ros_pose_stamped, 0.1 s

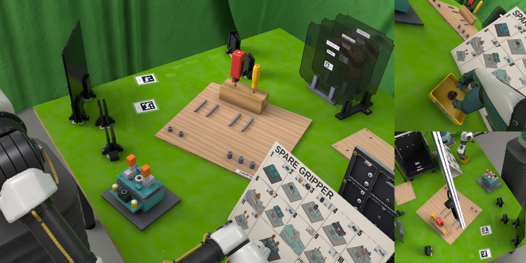R 443 -433 48, 0 0 -100, 84 54 0, 28, tips 15 25 125, 24 68 125, 6 69 125, -10 40 66, -21 39 60. Base. Camera -83 -826 1088, 49 57 -66, 78 -63 3
pose: {position: {x: 0.4425, y: -0.4329, z: 0.0480}, orientation: {x: -0.479, y: -0.878, z: -0.001, w: 0.001}}
gripper: {position: 0.0280}
thumb: {thumb_x: 0.0154, thumb_y: 0.0254, thumb_z: 0.1248}
index: {index_x: 0.0240, index_y: 0.0682, index_z: 0.1253}
middle: {middle_x: 0.0062, middle_y: 0.0685, middle_z: 0.1253}
ring: {ring_x: -0.0100, ring_y: 0.0402, ring_z: 0.0659}
little: {little_x: -0.0211, little_y: 0.0388, little_z: 0.0596}
base: {forward: 0.0000, left: 0.0000, turn_left: 0.000}

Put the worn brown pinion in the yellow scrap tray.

pose: {position: {x: 0.4421, y: -0.4336, z: 0.0721}, orientation: {x: -0.479, y: -0.878, z: -0.002, w: 0.002}}
gripper: {position: 0.0279}
thumb: {thumb_x: 0.0155, thumb_y: 0.0255, thumb_z: 0.1248}
index: {index_x: 0.0237, index_y: 0.0689, index_z: 0.1254}
middle: {middle_x: 0.0061, middle_y: 0.0692, middle_z: 0.1248}
ring: {ring_x: -0.0100, ring_y: 0.0402, ring_z: 0.0658}
little: {little_x: -0.0209, little_y: 0.0388, little_z: 0.0597}
base: {forward: 0.0000, left: -0.0001, turn_left: 0.000}
